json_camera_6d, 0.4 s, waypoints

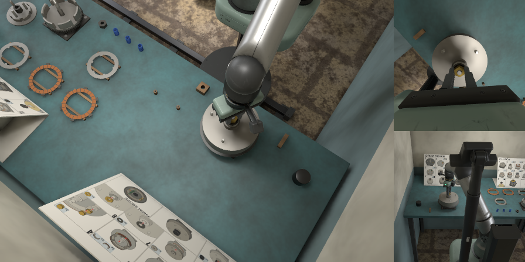R 97 -37 789, 1 33 94, -90 42 -14, 23. Camera 863, 0 -33 -94
{"arm": {"position": [0.097, -0.037, 0.789], "rotation": [0.439, 0.847, -0.299, -0.898, 0.418, -0.137], "gripper": 0.023}}

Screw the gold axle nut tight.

{"arm": {"position": [0.096, -0.038, 0.788], "rotation": [0.443, 0.845, -0.300, -0.896, 0.421, -0.139], "gripper": 0.034}}
